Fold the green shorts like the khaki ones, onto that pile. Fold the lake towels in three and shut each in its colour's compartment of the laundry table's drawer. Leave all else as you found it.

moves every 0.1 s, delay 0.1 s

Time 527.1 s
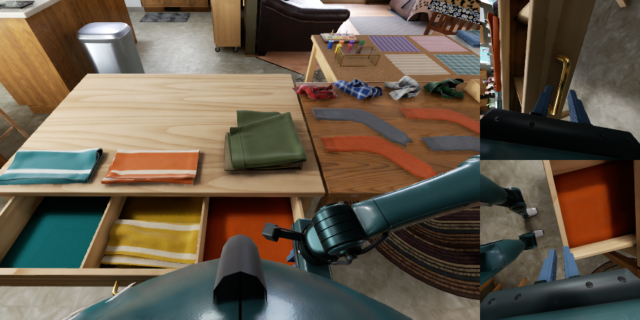C548 R529636293486599507501493600014e605550297 L430677285500558582501582442032e383587237 E500548

L500495492
L500496494
hold
L500499499
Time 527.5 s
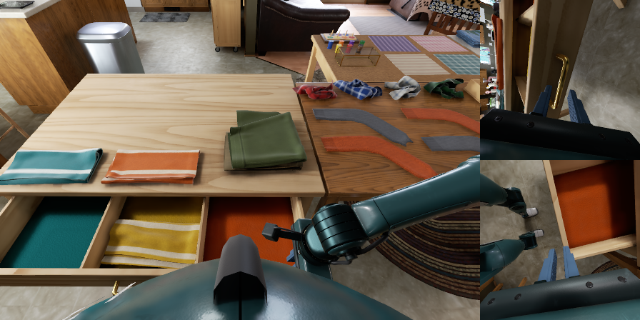C548 R529636293486599507501493600014e605550297 L430674281500558582501582442032e382585235 E500548

hold
hold
R500499501500502500536 L499494500499498499518
R500497503500505501500 L498486500497496498500
R499495505500508501500 L497478501496493496500
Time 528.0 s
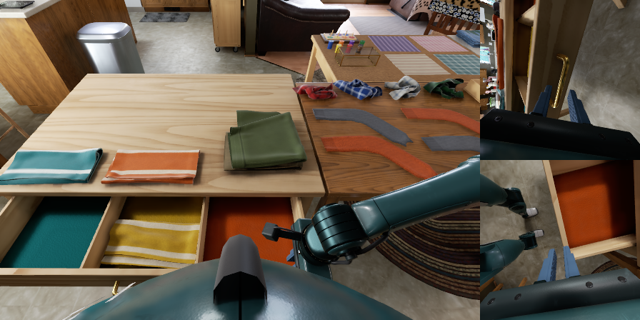C548 R529636293486599507502493600020e605550297 L429673281499558581502581442032e381584235 E500548

R498493508500510501500 L497471503496491495500
R497492511501512501500 L497467505495489493500
R496492513501513501500 L497465506494488492500
R496493515501514502500 L497468508494487493500
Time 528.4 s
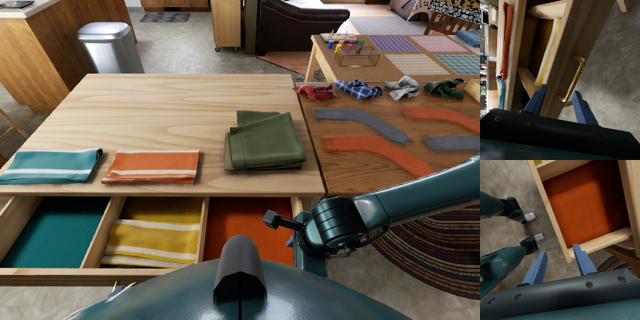C548 R528633296486599510516493598050e605550297 L428661282494564577516576437050e376577235 E500548

R495493517500514502500 L498471510494487493500
R495494518500514502500 L499475514494487492500
R493494521501515501500 L500476519494487492500
R491494523501515501500e490498508 L500477524494487493500
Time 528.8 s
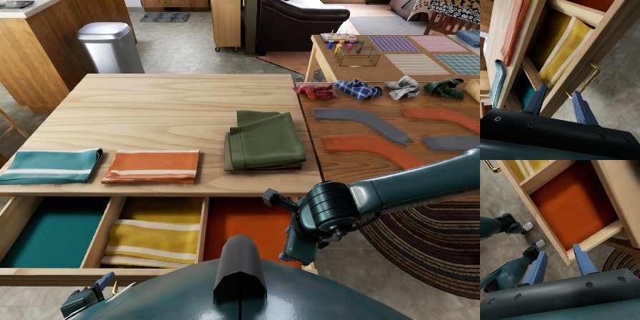C548 R526630303486598513537493593050e605550297 L427649286487572568536567436050e372569237 E500548

R489494525501514502500e488496509 L500478529494487493500
R488494527501514502500e488500508 L500480533494487492500
R489495528500515502500e487501508 L500481536494487492500e502499520
R488496530500515502500 L501483538494487492500e504503522
